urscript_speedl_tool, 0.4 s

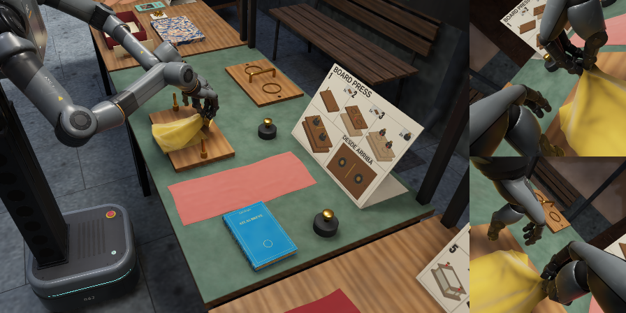R -117 781 1151, -4 100 -4, 72 6 70, 0, tips 16 46 121, 24 58 124, 6 58 123, -13 54 121. L -150 812 1270, -5 100 0, -100 -5 0, 62, tips 17 -7 124, 27 -86 125, 6 -86 124, -16 -86 121. Base. Camera 899, 0 65 76, 100 1 0

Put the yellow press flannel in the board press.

speedl(in_tool([0.000, 0.000, 0.000, 0.00, 0.00, 0.00]), a=5) # right
rq_move(255) # right
set_thumb([0.000, 0.000, 0.000]) # right
set_index([0.000, 0.000, 0.000]) # right
set_middle([0.000, 0.000, 0.000]) # right
set_ring([0.000, 0.000, 0.000]) # right
speedl(in_tool([0.037, -0.010, 0.022, 0.03, 0.00, -0.06]), a=5) # left
rq_move(90) # left
set_thumb([0.000, 0.000, 0.000]) # left
set_index([0.000, 0.000, 0.000]) # left
set_middle([0.000, 0.000, 0.000]) # left
set_ring([0.000, 0.000, 0.000]) # left
set_base([0.000, 0.000, 0.000])
